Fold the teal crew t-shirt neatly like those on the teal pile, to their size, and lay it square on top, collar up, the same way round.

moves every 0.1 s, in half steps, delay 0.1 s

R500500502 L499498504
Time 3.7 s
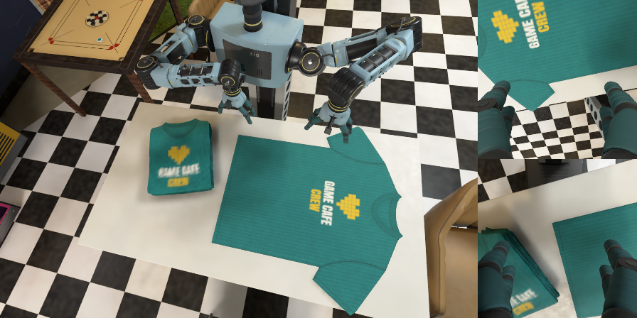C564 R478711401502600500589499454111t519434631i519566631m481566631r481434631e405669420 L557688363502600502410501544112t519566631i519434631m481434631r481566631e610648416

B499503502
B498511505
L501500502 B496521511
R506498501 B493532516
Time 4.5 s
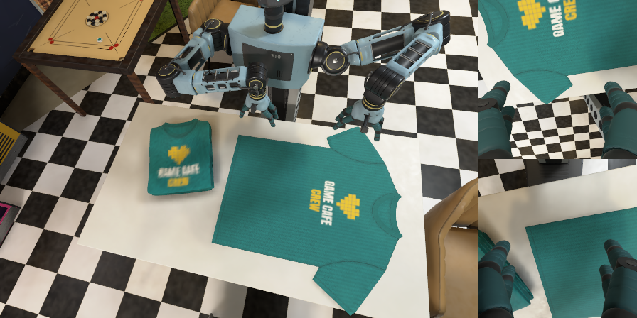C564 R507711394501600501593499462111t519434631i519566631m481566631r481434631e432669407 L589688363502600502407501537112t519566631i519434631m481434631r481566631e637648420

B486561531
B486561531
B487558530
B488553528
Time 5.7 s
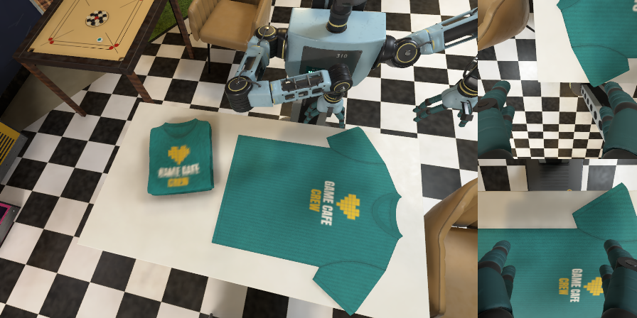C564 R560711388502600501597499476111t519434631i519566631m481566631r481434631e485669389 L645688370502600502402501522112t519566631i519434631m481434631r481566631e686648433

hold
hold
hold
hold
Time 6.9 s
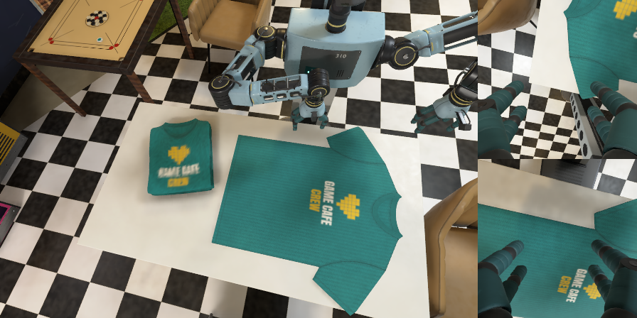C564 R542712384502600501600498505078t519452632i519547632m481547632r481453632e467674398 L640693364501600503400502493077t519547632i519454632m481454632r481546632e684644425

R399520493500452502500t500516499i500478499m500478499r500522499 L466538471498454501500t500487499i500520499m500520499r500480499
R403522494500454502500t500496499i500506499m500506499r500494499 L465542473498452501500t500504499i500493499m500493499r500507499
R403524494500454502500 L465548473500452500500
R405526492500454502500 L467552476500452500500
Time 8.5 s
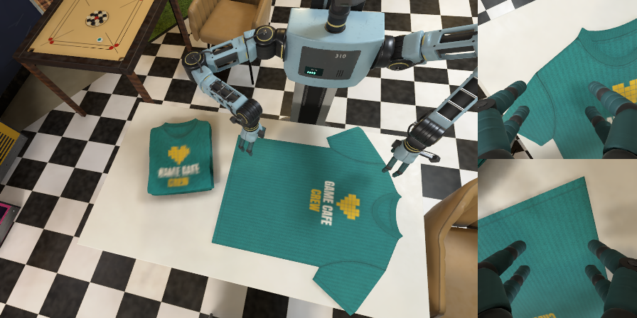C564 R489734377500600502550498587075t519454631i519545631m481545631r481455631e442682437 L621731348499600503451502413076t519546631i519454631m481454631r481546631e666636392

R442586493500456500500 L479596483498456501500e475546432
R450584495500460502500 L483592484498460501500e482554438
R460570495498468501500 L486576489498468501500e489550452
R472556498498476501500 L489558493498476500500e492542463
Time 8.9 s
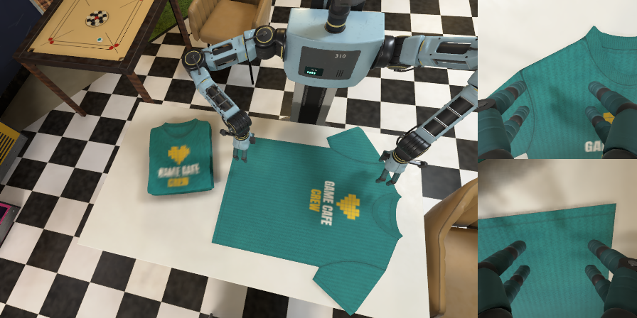C564 R480747376500600502530498595075t519454631i519546631m481545631r481455631e441684440 L618745345499600502471502404076t519546631i519454631m481454631r481546631e663643382

R484534500 L495536497e495526478
L498518501498492500500e496514489
Le499506496
L500502502500498502500
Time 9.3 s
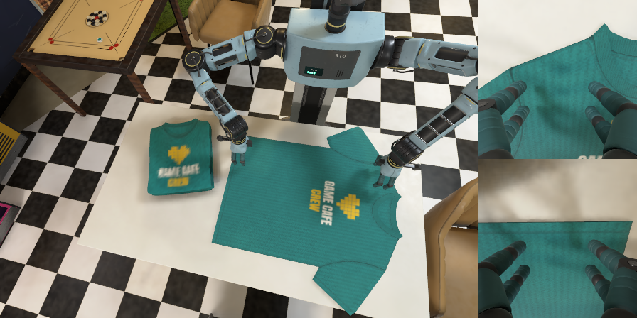C564 R478752376500600502524499597075t519454631i519546631m481545631r481455631e441685441 L617750344499600501477501403076t519546631i519454631m481454631r481546631e662646380

R500500502
hold
hold
R500502502 L502502500
R501504502 L502506500
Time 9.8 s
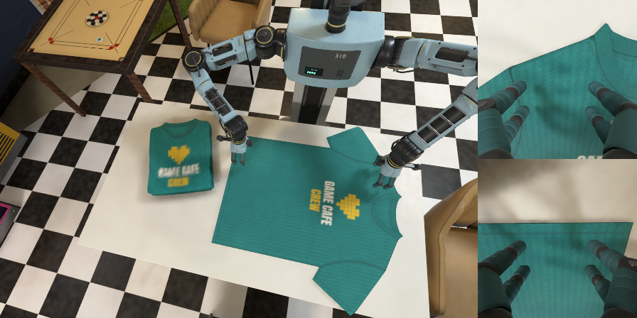C564 R478752376500600501524499597075t519454631i519546631m481545631r481455631e441685441 L617750344498600501478501403076t519546631i519454631m481454631r481546631e663647380

R501510502 L503512503
R501516502 L503516505
R501520502 L503520505
R501522502 L501520504
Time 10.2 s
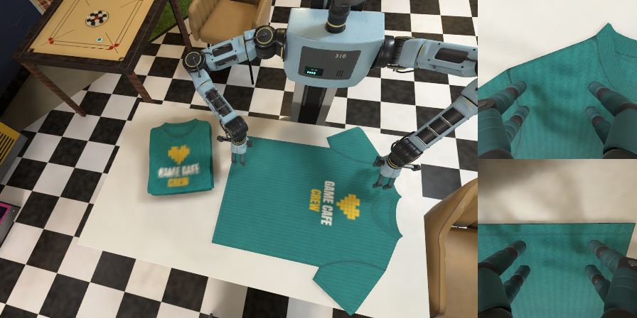C564 R478754376500600502524499597075t519454631i519546631m481545631r481455631e441685441 L617752345498600501478501403076t519546631i519454631m481454631r481546631e662648379

R500520502 L501520504
R500518502 L499518504
R500514502 L500516502
R501510502 L501512502
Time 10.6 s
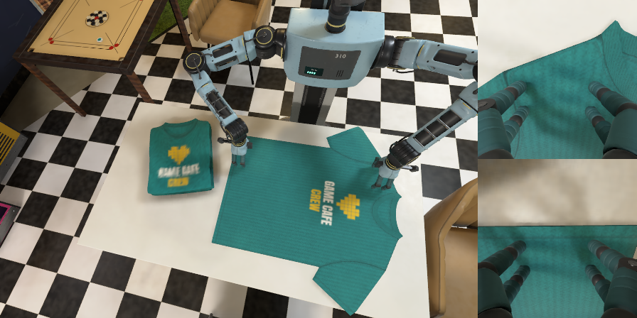C564 R478757376500600502524499597075t519454631i519546631m481545631r481455631e441686440 L617755345498600501478501403076t519546631i519454631m481454631r481546631e661649377

L501508502
hold
hold
hold
Ri500501500m500501500r500499500
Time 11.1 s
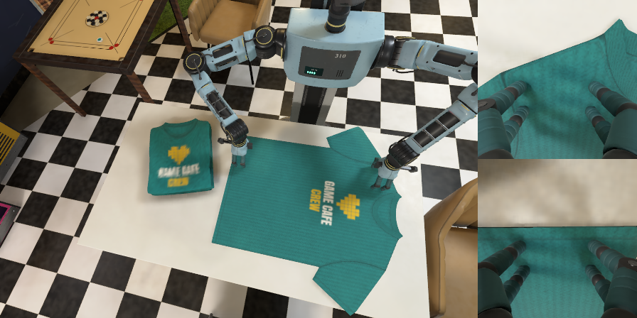C564 R478758376500600501524499597075t519454631i519546631m481546631r481454631e442686440 L617757345498600501478501403076t519546631i519454631m481454631r481546631e661649377

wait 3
R501502502 L500502502
L500504502
R500502502
R500502502
Rm500501499 Li500500499m500500499r500500499
Ri500501499
Rr500499499
Rt500500501m500501500
Rt500507500i500494500m500493500r500505499 Lt500494500i500507501m500507501r500492501
Rt500513500i500487500m500487500r500513500 Lt500488500i500514501m500514501r500486501
Rt500512500i500487501m500487501r500514501 Lt500488500
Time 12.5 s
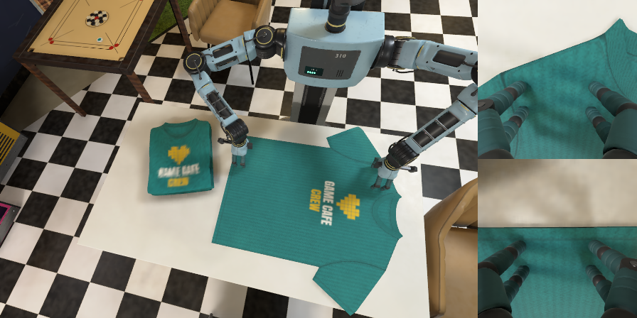C564 R478758376499600501524499597072t519456631i519544630m481544631r481455630e442687440 L617757345498600501478501403072t519544631i519456631m481456631r481544631e661649377

Ri500492501m500493501r500508501 L502504500t500489500i500512500m500512500r500489500
Ri500494500m500493500r500506500 Lt500497500i500506500m500506500r500494500
Rt500507499i500488498m500488498r500511498 Lt500493499i500511498m500511498r500489498
Rt500509499i500487498m500486498r500513498 Lt500491499i500513498m500513498r500486498
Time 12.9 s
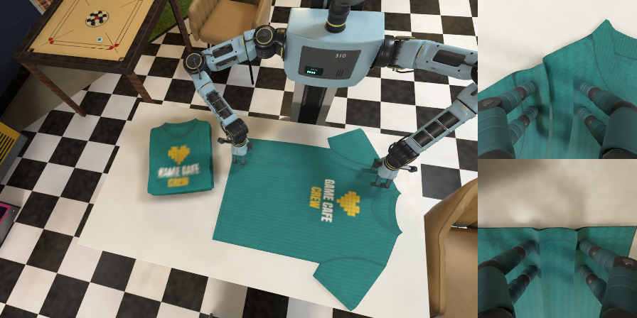C564 R478758376500600501524499597052t519466631i519534631m481534631r481466631e442687440 L617756345498600501478501403050t519533631i519467631m481467631r481533631e661649377

Rt500509499i500488498m500487498r500513498 Li500512498m500513498
Rt500507499i500491499m500491499r500510499 Lt500493499i500509499r500490499
Rt500505500i500495500r500506500 Lt500495500i500504500r500495500
Ri500498500m500498500r500502500 Lt500497500m500501500r500498500
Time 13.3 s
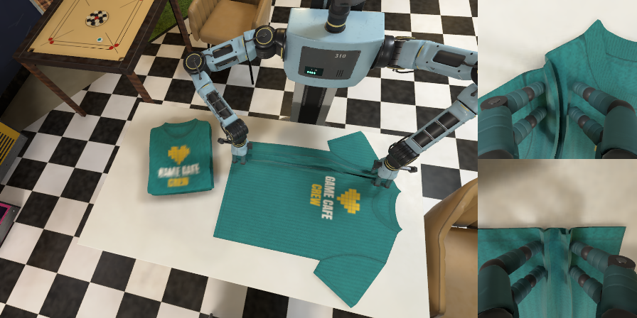C564 R478758376499600501524499597029t519475630i519521629m481521629r481478629e442687440 L617757345498600501478501403029t519524630i519480629m481479629r481521630e661649377

Ri500500501r500501501 Li500500501m500500501
Rm500500501r500500501 Li500499501r500500501
Ri500501501m500501501 Lt500500501m500499501r500501501
Rr500499501 Li500498501
hold
Rt500503500i500497500m500497500r500503499 Lt500497500i500502500m500503500r500497500
Rt500506499i500492498m500492498r500508498 Lt500494498i500508498m500508498r500492498
Rt500507498i500491497m500490497r500510497 Lt500493498i500509497m500510497r500490497
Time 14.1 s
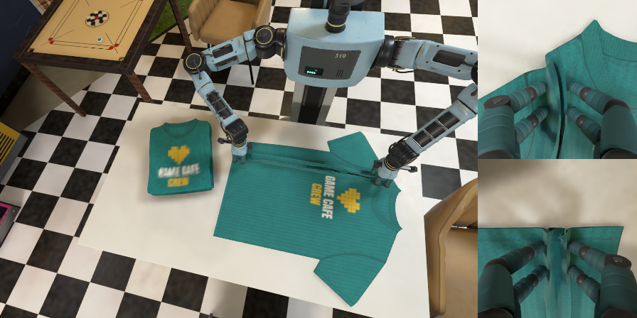C564 R478758376500600501524499597023t519479630i519519630m481519630r481480630e442687440 L617757345498600501478501403023t519520630i519481630m481481630r481519630e661649377

Rt500506498i500491497m500490497r500510497 Lt500493499i500509498m500509498r500490498
Rt500505499r500508498 L501502502t500495499r500493498
Rt500504500i500495499m500495499 Li500505499m500505499r500495499
Rm500495499r500504499 Lt500496500i500505499m500505499r500495499
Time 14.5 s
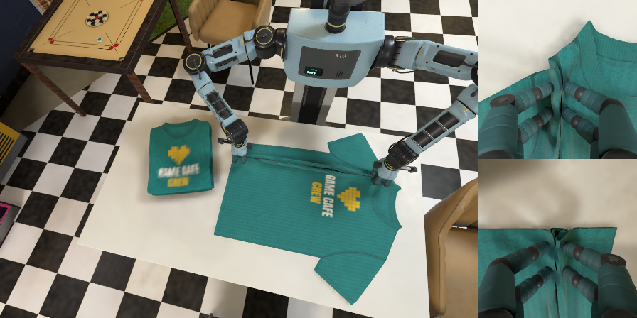C564 R478758376500600501524499597010t519485629i519511628m481512628r481488628e442687440 L617757345498600501478501403008t519514629i519489628m481489628r481511628e661649377

Rt500503500i500496500m500495499r500505499 Lm500505499
Rt500504500i500496500m500494499 Li500504499m500505499r500495499
Rt500504499i500495499 Lt500496499i500505499m500506499r500494499
Rt500504499m500494499r500506499 Lt500496499i500506499
Rt500505499i500494498m500493498r500507498 Lt500496499m500506498r500493498
Lt500496499i500506498m500507498
Rt500507498i500491497m500489496r500510496 Lt500493498i500510496m500511496r500489496
Rt500514494i500480490m500478489r500522489 Lt500485494i500521489m500522489r500478489
Rt500521488i500470481m500469480r500531480 Lt500478488i500530480m500532479r500468479
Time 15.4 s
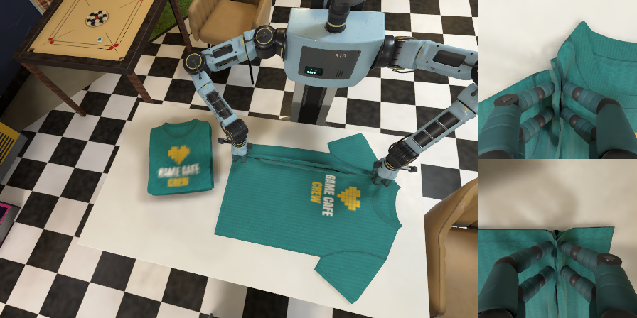C564 R478758376500600501524499597004t519489629i519509628m481510629r481490629e442687440 L617757345498600501478501403004t518511629i519491629m481490629r481510629e661649377

Rt500521489m500469480r500531480 Li500531479
Rt500521489i500471481 Lt500479488m500532478r500468478
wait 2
R500494500m500469479 L501494502
R500484500t500521488 L502482500
R499468498 L502464500
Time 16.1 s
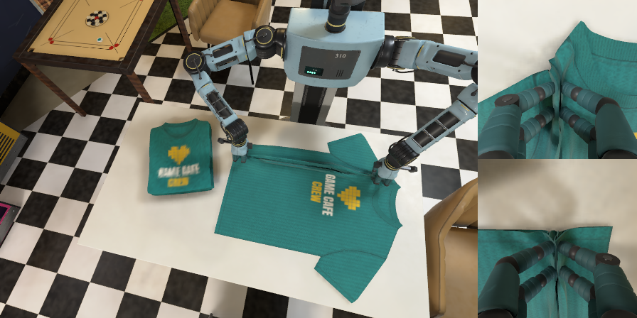C564 R478757376500600502524499597001t518490629i519508628m481508629r481492629e441686440 L617756345498600501478501403003t519510629i519491629m481490629r481509629e661649377

R498452500 L502448499
R498442500 L503440497
R498438500 L503438497
R500438498 L503438495
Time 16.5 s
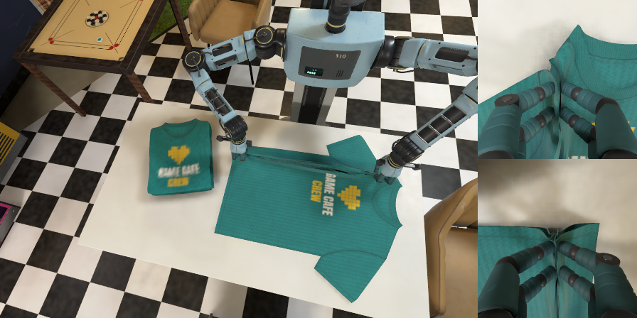C564 R477749375499600501524499597001t518490629i519508628m481508629r481491629e441684441 L618748344498600501478500402003t519510629i519491629m481491629r481509629e664646381

R500440498 L503440497
R498442500 L500442498
R498448500 L500448498
R496456499 L500456500
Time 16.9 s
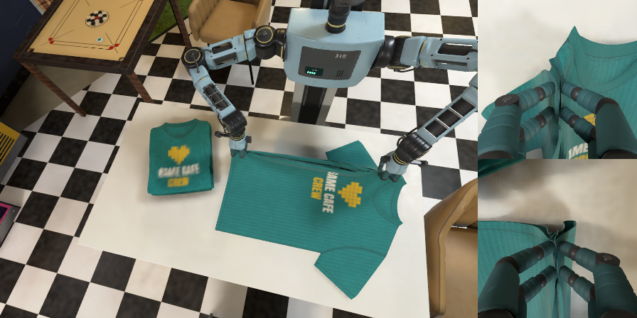C564 R477741375500600501524499597001t518490629i519508628m481508629r481491629e441682441 L618739343498600501478501403003t519510629i519491629m481491629r481509629e666643385

R496468499 L502468500
R498480500 L501480502
hold
R500494502
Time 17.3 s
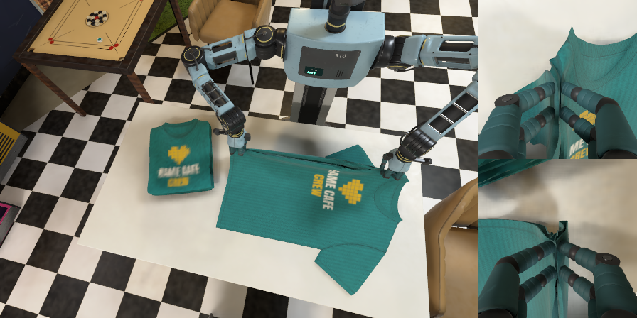C564 R477737375500600501524499597001t518490629i519508628m481508629r481491629e441682441 L618735343498600501478501402003t519510629i519491629m481491629r481509629e667642387

hold
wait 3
L500498500
R499492496 L499492494498500500500
R497484487496500501500 L497484485496500501500
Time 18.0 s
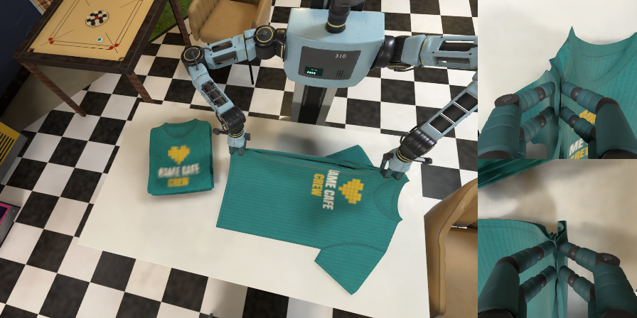C564 R477736375500600501524499597001t518490629i519508628m481508629r481491629e441681441 L618735343498600501478501403003t519510629i519491629m481491629r481509629e667642387

R494474474494500501500 L496472472494500501500
R492466463491500502500 L494464464491500502500
R490462457489500504500 L494460455489500502500
R487462452489500504500 L492462453489500504500
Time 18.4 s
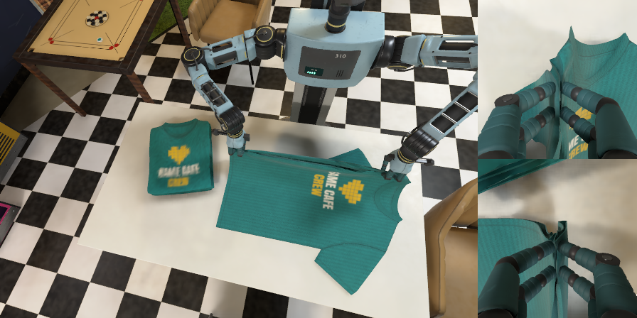C564 R476733370499600499524502597001t518490629i519508628m481508629r481491629e441681439 L617731339498600498478498403003t519510629i519491629m481491629r481509629e666641387

R486464447487500503500 L491464449487500503500
R486466445487500503500 L490466444487500503500
R486468443487500503500 L487468442487500503500
R486470443487500503500 L485472441487500503500
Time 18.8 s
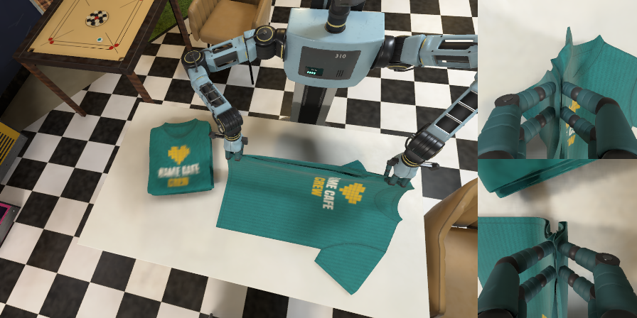C564 R474727362498600493524508597001t518490629i519507628m481508629r481491629e442681434 L616726331496600492478491403003t519510629i519492629m481491629r481510629e664640386

R487474442487500503500e510490467 L485476441487500503500
R487476442487500503500r500531479 L485478439487500503500
R486478443487500503500 L489480442487500501500m500531479e485512478
R487482450489500504500 L490482446489502502500e491522477
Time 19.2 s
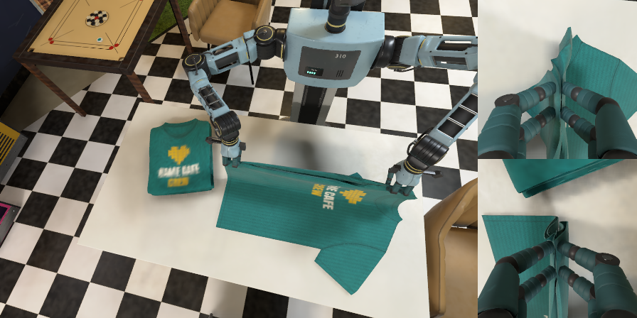C564 R472724353496599486524514596001t518490629i519507628m481508629r481491629e444679429 L613722321495599486478485404003t519510629i519492629m481491629r481510629e660640383

R489486458491500502500 L492486457491500502500e494522480
R493490470493500503500 L495492470493500503500
R496494481 L496494483
hold
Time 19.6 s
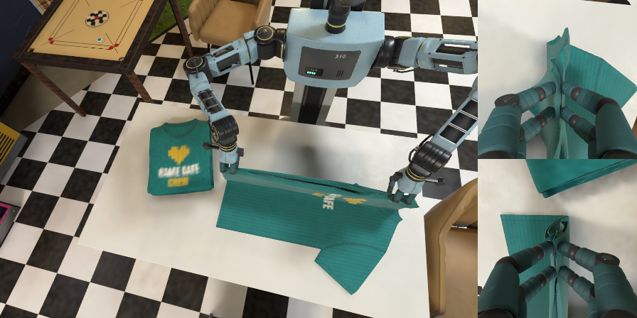C564 R470722346495598483523518596001t518490629i519507628m481508629r481491629e445679426 L612721314494598482478481404002t519510629i519492629m481491629r481510629e660642380

hold
hold
hold
hold
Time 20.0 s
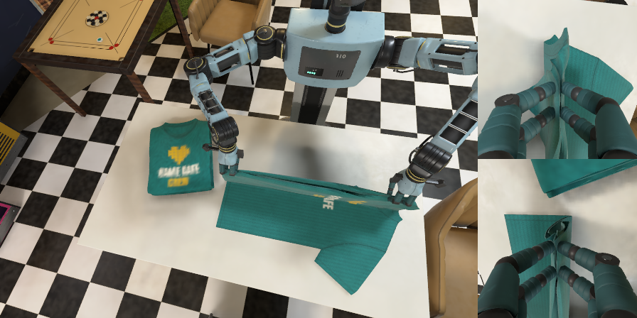C564 R470722345495598482523519595001t518490629i519507628m481508629r481491629e445679426 L611720314493598481478480404002t519510629i519492629m481491629r481510629e660642380

hold
R499496504 L501496502
R499484504e500484500 L501484502e499486498
R500466502e500466500 L501466502e499468498
R500446502e500448498 L501446502e499450498
R501430502e500438498 L501430502e498438500
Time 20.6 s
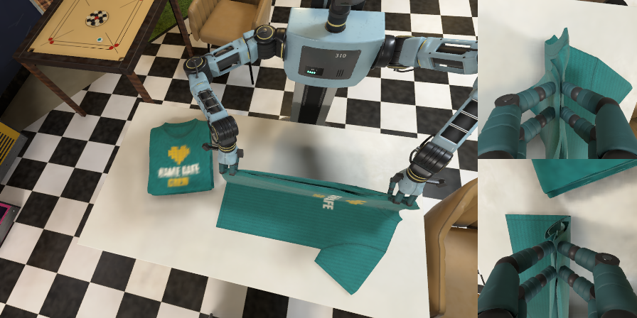C564 R470719345495598482523519595001t518490629i519507628m481508629r481491629e445675426 L611718314493598481478480404002t519510629i519492629m481491629r481510629e660639380

R501424502e500436498 L501426502e498434500
R501428502e500436498 L501428502e498434500
R500432502e500436498 L501432502e496436499
R500436502e500440498 L501436502e497440497
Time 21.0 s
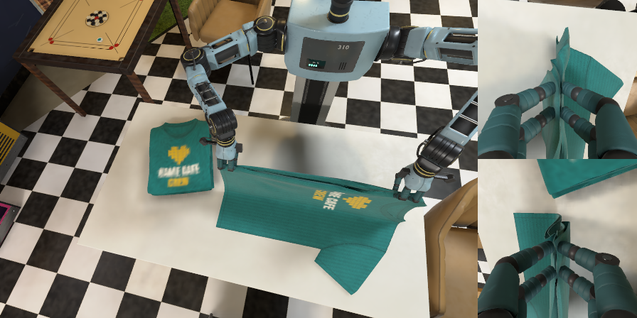C564 R470708345495598482523519595001t518490629i519507628m481508629r481491629e445665426 L612707314493598481478480404002t519510629i519492629m481491629r481510629e660629381

R500438502e500440498 L501438502e497442497
R500448502e500444500 L501448502e497446495
R501464502e500456500 L501464502e497458493
hold
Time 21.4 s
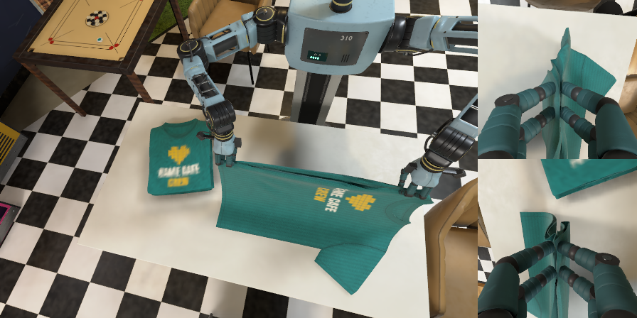C564 R470699345495598482523519595001t518490629i519507628m481508629r481491629e445657426 L612698314493598481478480404002t519510629i519492629m481491629r481510629e660620381

hold
hold
hold
R499498504
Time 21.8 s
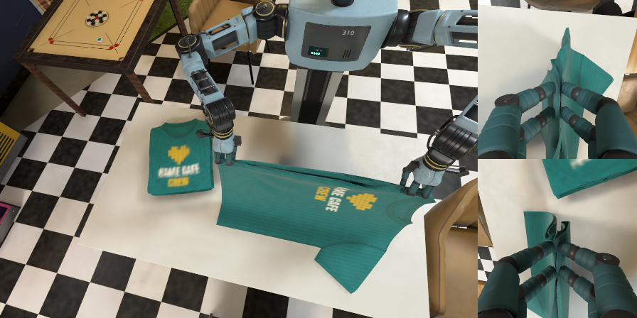C564 R470698345495598482523519595001t518490629i519507628m481508629r481491629e445655426 L612697314493598481478480404002t519510629i519492629m481491629r481510629e660619380

hold
hold
hold
R500498502
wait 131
R501506506498500500500 L503508505498500500500
R502518511 L504516509
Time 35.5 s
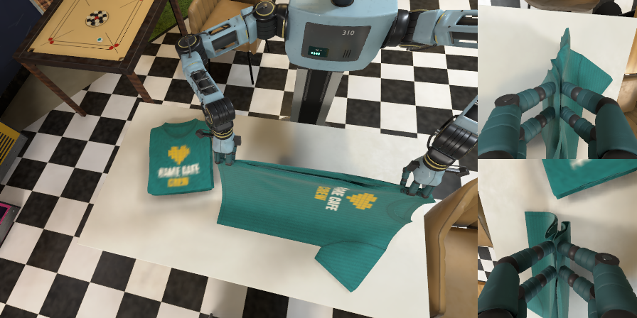C564 R470698345495598482523519595001t518490629i519507628m481508629r481491629e445655426 L612697314493598481478480404002t519510629i519492628m481491629r481510630e660619380

R504532517496500501500 L505532515496500499500
R505544522496500501500 L505542522496500501500
R506550526494500501500 L506548526
R507554530496500501500 L507550530496500501500
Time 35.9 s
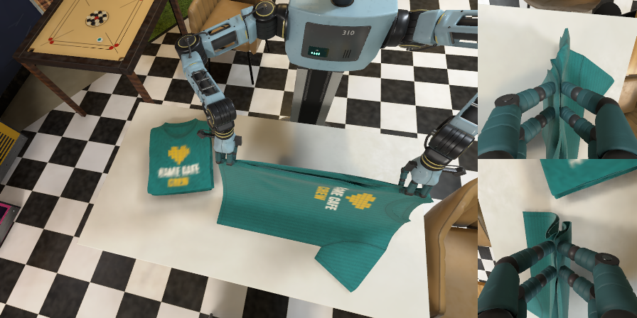C564 R471703347495598480523521595001t518490629i519507628m481508629r481491629e444657429 L612701315494598479478479405002t519510629i519492628m481491629r481510630e661620380

R507552532496500501500 L507550532496500501500
R508552535496500501500 L508550535496500501500
R508548537496500501500 L508548537495500503500
R509548539496500501500 L510548537496500501500
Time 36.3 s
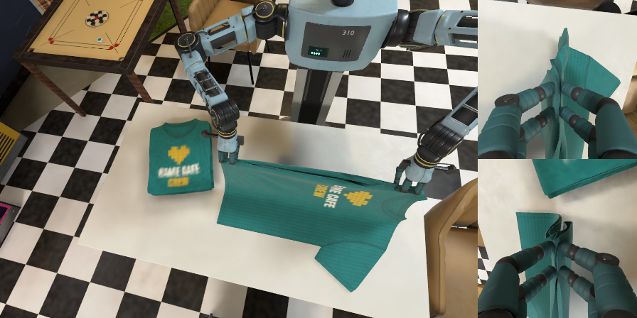C564 R472711351494597478523523594001t518490629i519507628m481508629r481491629e443659434 L613709320493597477478476405002t519510629i519492628m481491629r481510630e662621381

R509546541496500501500 L509546539496502501500
R510544543496500501500 L511544540496502501500
R510544543496500501500 L511542542496500501500
R510542545496500501500 L512542544496500501500
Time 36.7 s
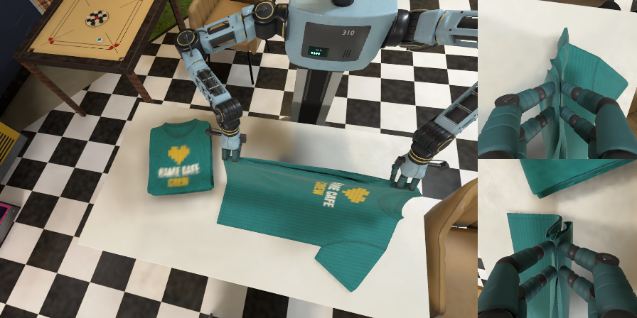C564 R473718357493597475523526594001t518490629i519507628m481508629r481491629e441660440 L614717325492597475478474406002t519510629i519492628m481491629r481510630e664621382

R512542546496500501500 L511542548496500501500
R511542548496500501500 L511542550496500501500
R510542547496500501500 L513542550496500501500e519518506
R510540547496500501500 L513542548496500501500
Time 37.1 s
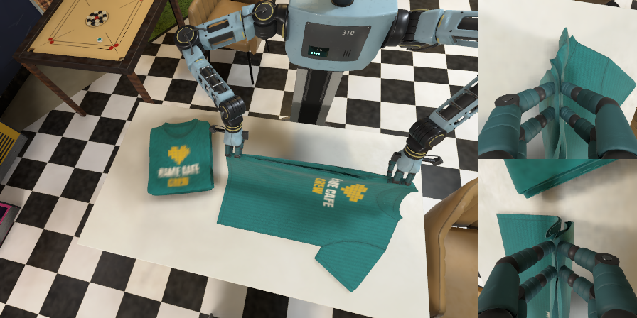C564 R475725364493596473523528593001t518490629i519507628m481508629r481491629e440661445 L616723332492596473479471407002t519510629i519492628m481491629r481510630e666623383

R510538545496500501500 L513542548496500501500
R510540547496500501500 L513542548496500501500
R512540546 L511540548496500501500
R510542547496500499500 L510542547
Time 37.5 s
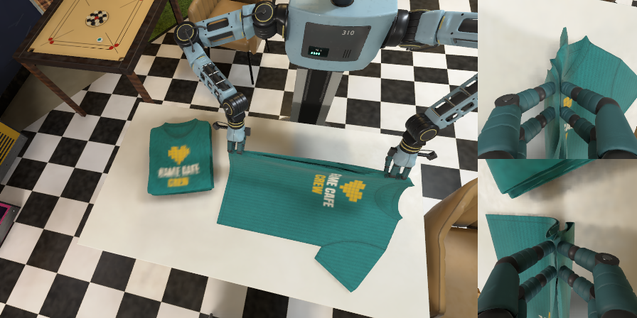C564 R476731371492595471523530593001t518489629i519507628m481508629r481491629e440661450 L618730339491595470479469407002t519510629i519492628m481492629r481510630e669627384

R512542546 L510544547498500501500
R512542546 L512544546
R512542546498500501500 L512544546498500501500
R510540547 L514542544
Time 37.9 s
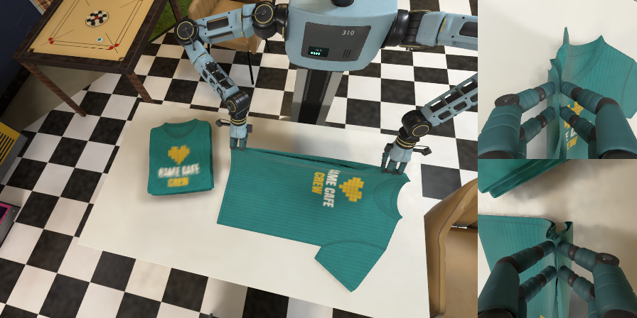C564 R477738377493595469523532592001t518489629i519507628m481508629r481491629e440661454 L619737346491595469479468408002t519510629i519492628m481492629r481510630e673633385

R511540548 L512540546
R511540550498500500500 L511540548498500500500e521538509
R511538548 L511540548e517538508
R509538549498500500500 L511540548496500499500e517536508
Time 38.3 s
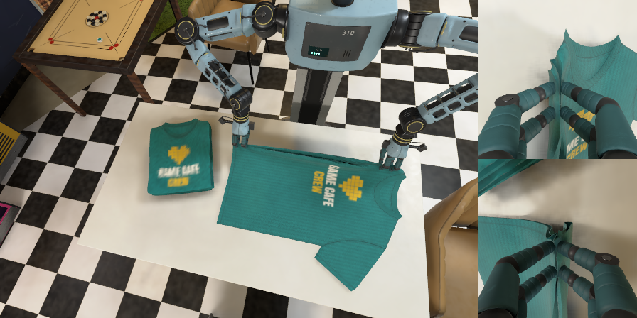C564 R479744384492594468523533592001t518489629i519507628m481508629r481491629e440661457 L621743353491594468479467408002t519510629i519492628m481492629r481510630e676639386

R510538547 L511540548
R512538546498500501500 L512540546498500501500
R510536543 L512538544
R509532539 L511534540498500501500
